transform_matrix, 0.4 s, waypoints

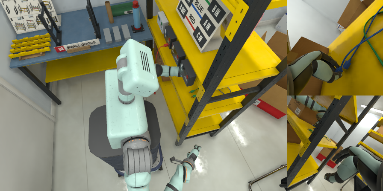R 360 -179 806, 25 38 -89, 78 46 42, 40, tips 13 13 104, 18 65 105, 3 66 106. L 582 367 801, -5 26 -97, -73 -67 -14, 9, tips 14 -30 103, 18 -52 105, 3 -53 105. Base. Camera 86 -351 1829, 4 50 -86, 99 -15 -5
right matrix: -0.569 0.784 0.246 0.360 0.800 0.460 0.385 -0.179 0.189 0.416 -0.890 0.806; gripper: 0.040; thumb: 0.013 0.013 0.104; index: 0.018 0.065 0.105; middle: 0.003 0.066 0.106
left matrix: 0.679 -0.733 -0.047 0.582 -0.701 -0.665 0.256 0.367 -0.219 -0.141 -0.966 0.801; gripper: 0.009; thumb: 0.014 -0.030 0.103; index: 0.018 -0.052 0.105; middle: 0.003 -0.053 0.105
base: 0.000 0.000 0.000

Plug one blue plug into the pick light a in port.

right matrix: -0.569 0.785 0.245 0.360 0.800 0.460 0.384 -0.179 0.189 0.415 -0.890 0.806; middle: 0.003 0.065 0.106
left matrix: 0.691 -0.705 0.158 0.574 -0.719 -0.650 0.244 0.398 -0.070 -0.282 -0.957 0.814; gripper: 0.000; thumb: 0.015 -0.041 0.099; index: 0.017 -0.043 0.102; middle: 0.004 -0.048 0.103
